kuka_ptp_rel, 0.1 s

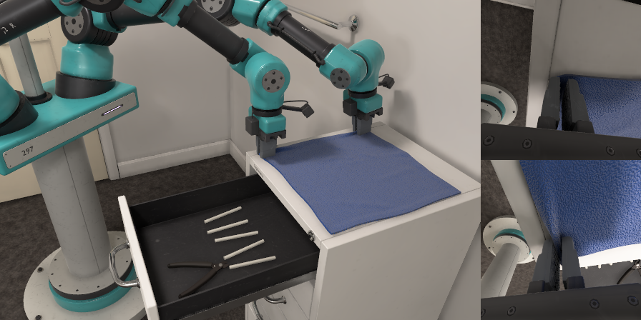R joints -30 69 72 -25 51 -9, 698 119 131, 3 -2 -100, 83 -56 3, 8. L joints 4 71 43 -30 60 65, 862 351 133, 12 11 -99, 82 -56 4, 7. Camera 1074 -598 624, -45 71 -54, 85 53 0

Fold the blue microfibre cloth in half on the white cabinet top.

R: PTP_REL {A1 -0.02, A2 -0.03, A3 0.17, A4 -0.16, A5 0.03, A6 0.16}
R: GRIP(5.7)
L: PTP_REL {A1 -0.02, A2 -0.16, A3 0.55, A4 -0.13, A5 -0.35, A6 0.25}
L: GRIP(4.8)
